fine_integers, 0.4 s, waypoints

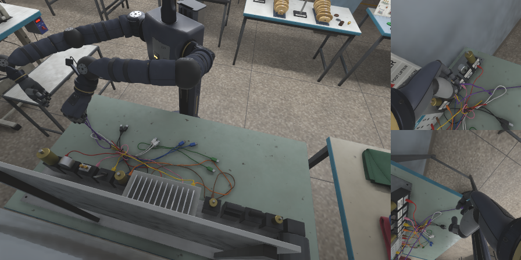R 656 -243 154, -24 91 -34, 9 -33 -94, 10, tips 18 29 107, 18 65 108, 6 43 74, -10 41 66, -22 40 59. L 614 81 275, 0 -9 -100, -100 -3 0, 0, tips 16 -39 123, 17 -54 124, 7 -45 63, -10 -43 56, -22 -42 51. Base. Camera 683 678 862, -46 -34 -82, -65 76 5
65634,-24311,15355,-19052,-2459,1689,1048,1769,2859,10665,1786,6497,10787,605,4318,7423,-1006,4054,6583,-2169,3957,5939,61369,8134,27475,22114,-21350,951,0,1553,-3894,12347,1680,-5422,12422,665,-4505,6292,-995,-4310,5589,-2174,-4169,5090,0,0,0

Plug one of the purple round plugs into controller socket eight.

65620,-24315,15365,-19052,-2459,1687,1054,1742,2827,10612,1789,6562,10790,593,4355,7389,-1005,4054,6594,-2159,3958,5945,62031,5394,29967,22084,-21466,879,49,1747,-6186,11343,2044,-3315,11406,661,-4517,6299,-1008,-4338,5574,-2137,-4168,5085,10,0,-3
